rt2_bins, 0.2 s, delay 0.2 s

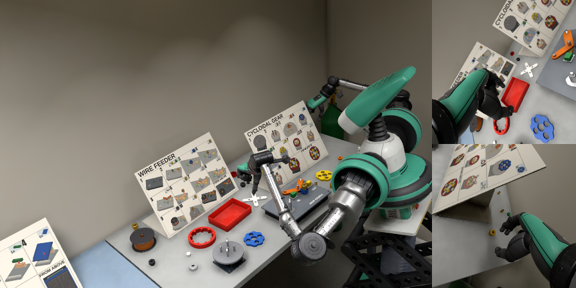R 548 -464 118, 9 -1 -100, 66 75 5, 38, tips 15 20 124, 24 73 125, 6 73 125, -10 40 66, -22 39 59. L 454 305 206, 17 5 -98, -76 64 -10, 33, tips 15 -14 124, 15 -79 126, 7 -44 74, -10 -41 66, -21 -39 59. Base. Camera -353 1464 1169, 56 -68 -48, -81 -58 -12

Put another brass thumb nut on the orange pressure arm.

0 136 142 115 129 136 110 155 128 128 128 128 128 128 128 128 128 128 128 128 128 128 128 128 128 128 128 128 128 167 128 128 128 128 128 128 128 128 128 128 128 128 128 128 128 128 128 128
